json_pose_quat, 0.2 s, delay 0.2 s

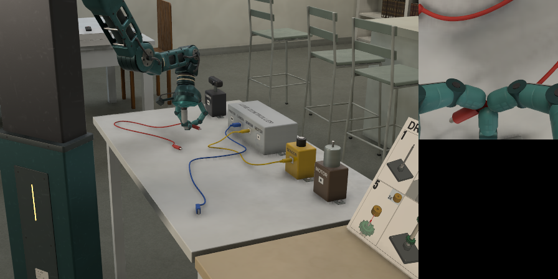R 500 -49 896, 20 0 -98, 94 28 19, 4, tips 0 -12 135, 7 4 134, -10 6 135. Base. Camera -1144 -1069 1538, 82 47 -34, 50 -87 0
{"arm": {"position": [0.500, -0.049, 0.896], "rotation": [0.079, 0.598, 0.796, 0.058], "gripper": 0.004, "thumb": [0.000, -0.012, 0.135], "index": [0.007, 0.004, 0.134], "middle": [-0.010, 0.006, 0.135]}, "base": [0.000, 0.000, 0.000]}

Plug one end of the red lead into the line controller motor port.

{"arm": {"position": [0.501, -0.055, 0.897], "rotation": [0.087, 0.581, 0.807, 0.062], "gripper": 0.001, "thumb": [0.000, -0.010, 0.134], "index": [0.007, 0.004, 0.133], "middle": [-0.007, 0.004, 0.133]}}
